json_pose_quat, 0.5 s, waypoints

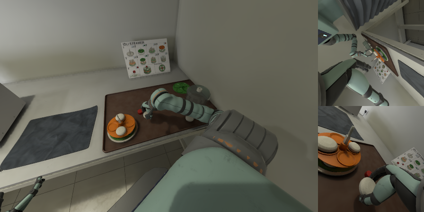R 368 -270 1076, 0 3 -100, 100 -5 0, 44, tips 13 11 104, 18 67 105, 4 67 105. L 368 223 1140, 90 -38 -21, 39 92 0, 81, tips 13 10 103, 18 -89 104, 3 -90 105. Base. Head -44 47. Camera 52 -56 1550, 49 -47 -73, -69 -72 0
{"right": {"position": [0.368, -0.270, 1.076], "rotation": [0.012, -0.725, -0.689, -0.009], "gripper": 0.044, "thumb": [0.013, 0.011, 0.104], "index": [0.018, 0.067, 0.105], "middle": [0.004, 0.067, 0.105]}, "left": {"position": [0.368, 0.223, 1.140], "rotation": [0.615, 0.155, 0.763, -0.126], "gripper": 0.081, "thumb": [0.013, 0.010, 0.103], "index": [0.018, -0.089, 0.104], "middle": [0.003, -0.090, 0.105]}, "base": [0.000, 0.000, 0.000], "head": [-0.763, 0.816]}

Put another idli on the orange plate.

{"right": {"position": [0.411, -0.175, 1.095], "rotation": [0.007, -0.819, -0.574, -0.011], "gripper": 0.029, "thumb": [0.014, 0.024, 0.102], "index": [0.018, 0.059, 0.104], "middle": [0.004, 0.062, 0.104]}, "left": {"position": [0.369, 0.225, 1.140], "rotation": [0.615, 0.155, 0.762, -0.126], "middle": [0.003, -0.089, 0.105]}}
